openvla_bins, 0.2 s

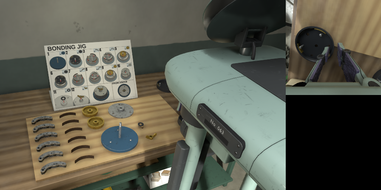R 192 63 1204, -23 87 44, -65 -48 59, 24. Base. Camera 726, 8 -85 -52

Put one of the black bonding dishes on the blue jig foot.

126 135 131 128 128 128 52 128 128 128
